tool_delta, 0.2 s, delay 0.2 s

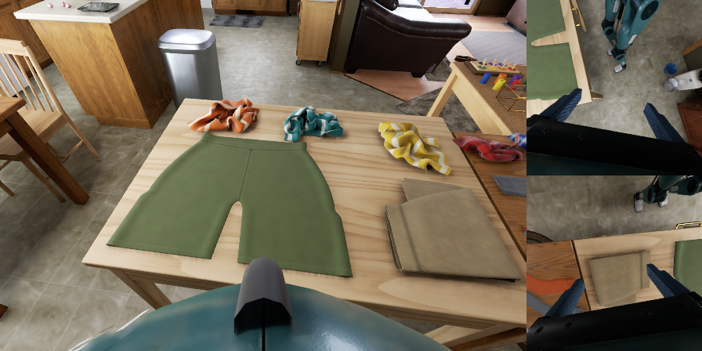R 480 347 191, 0 100 0, -100 0 0, 110. L -495 327 168, 41 89 -19, -55 8 -83, 110. Base. Head 0 48. Camera 1421, 0 74 67, 100 0 0

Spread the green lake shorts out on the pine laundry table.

R501499500 L501500500 B510506511 E500500
